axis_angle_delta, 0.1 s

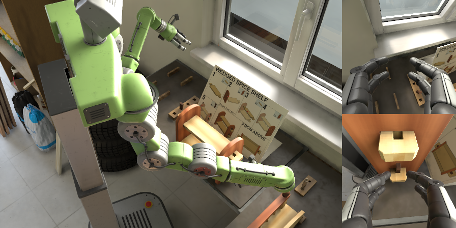R 479 -235 907, -18 70 -69, 96 28 3, 32, tips 19 -24 147, 18 23 147, -18 44 148, -18 -40 148. L 503 416 1128, 69 -9 -72, -2 -100 9, 44, tips 18 30 147, 18 -30 147, -18 -30 147, -18 30 146. Base. Camera -80 -907 2201, 24 63 -74, 92 -38 -3

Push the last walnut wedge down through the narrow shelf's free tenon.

right position: 0.1 -0.3 0.4; rotation: -0.18 0.49 0.85 0.1; gripper: 6.0; thumb: -0.1 -1.3 0.0; index: 0.0 1.5 0.0; middle: 0.0 0.7 -0.1; ring: 0.0 -0.6 -0.1
left position: 0.0 0.0 0.0; rotation: -0.82 -0.57 0.07 0.1; thumb: 0.0 0.0 0.0; index: 0.0 0.0 0.1; middle: 0.0 0.0 0.0; ring: 0.0 0.0 0.0
base: 0.0 0.0 0.0
